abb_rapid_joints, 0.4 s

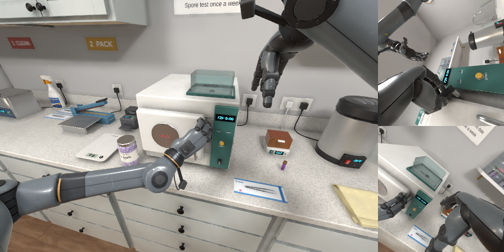R joints 92 49 -37 109 75 -115 69, 522 -63 1323, 0 0 -100, 100 0 0, 96, tips 17 -13 122, 29 106 124, 6 107 125, -18 107 121. L joints 40 70 -57 117 -75 -41 88, 596 90 1157, 100 -1 0, 1 74 -67, 10, tips 17 -34 123, 25 -61 124, 6 -61 124, -13 -57 121. Torso joints 656. Camera 138 23 1436, 84 21 -50, 24 -97 0
T_ROB_R: MoveAbsJ [91.7,49.3,-36.6,109.0,74.7,-115.1,69.2], vmax, fine, tool0;
T_ROB_R: g_MoveTo 96.0;
T_ROB_R: Set_thumb [16.8,-12.6,122.0];
T_ROB_R: Set_index [29.1,105.9,123.5];
T_ROB_R: Set_middle [5.6,106.9,124.6];
T_ROB_R: Set_ring [-18.0,106.8,121.1];
T_ROB_L: MoveAbsJ [39.9,69.8,-56.5,116.7,-74.8,-41.0,88.3], vmax, fine, tool0;
T_ROB_L: g_MoveTo 10.4;
T_ROB_L: Set_thumb [16.6,-34.1,122.7];
T_ROB_L: Set_index [24.8,-61.4,124.3];
T_ROB_L: Set_middle [5.6,-60.5,124.0];
T_ROB_L: Set_ring [-13.5,-57.3,121.3];
Set_torso [655.9];

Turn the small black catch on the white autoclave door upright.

T_ROB_R: MoveAbsJ [91.7,49.4,-36.6,108.9,74.7,-115.1,69.0], vmax, fine, tool0;
T_ROB_L: MoveAbsJ [53.1,78.4,-65.1,122.3,-53.8,-27.2,55.2], vmax, fine, tool0;
T_ROB_L: g_MoveTo 0.4;
T_ROB_L: Set_thumb [19.1,-51.9,116.8];
T_ROB_L: Set_index [23.8,-49.3,120.3];
T_ROB_L: Set_middle [5.6,-55.4,121.9];
T_ROB_L: Set_ring [-13.7,-57.1,121.3];
Set_torso [654.8];
